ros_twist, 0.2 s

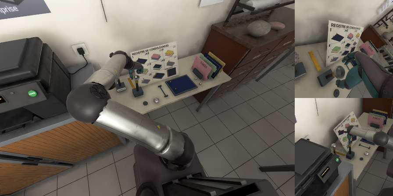R 596 76 221, 0 0 -100, 64 -76 0, 62, tips 15 8 124, 24 85 125, 6 85 126, -10 40 66, -21 39 59. Camera 12 138 776, 55 -14 -82, -24 -97 0

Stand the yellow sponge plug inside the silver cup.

twist: {linear: {x: -0.035, y: 0.079, z: 0.060}, angular: {x: 0.00, y: 0.00, z: 0.60}}
gripper: {position: 0.062}
thumb: {thumb_x: 0.000, thumb_y: 0.000, thumb_z: 0.000}
index: {index_x: 0.000, index_y: 0.000, index_z: 0.000}
middle: {middle_x: 0.000, middle_y: 0.000, middle_z: 0.000}
ring: {ring_x: 0.000, ring_y: 0.000, ring_z: 0.000}
little: {little_x: 0.000, little_y: 0.000, little_z: 0.000}
